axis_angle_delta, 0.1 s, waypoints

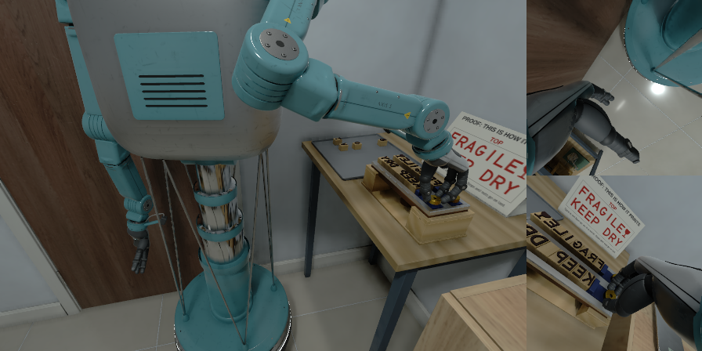R -129 -531 904, 0 0 -100, 23 -97 0, 17, tips 15 31 124, 21 63 125, 4 63 126. L -74 279 542, -82 -3 -57, -54 -29 79, 96, tips 15 12 123, 21 -106 124, 4 -106 125. Base. Camera -648 -204 1268, 85 8 -52, 8 -100 -3

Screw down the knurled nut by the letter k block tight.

right position: 0.0 0.1 -0.1; rotation: 0.00 0.00 -1.00 7.5; gripper: 0.3; thumb: 0.2 0.8 -0.2; index: 0.0 -0.5 -0.1; middle: 0.1 -0.6 -0.2
left position: 0.0 0.0 0.0; rotation: -0.04 -1.00 0.03 0.2; thumb: 0.0 0.0 0.0
base: 0.0 0.0 0.0
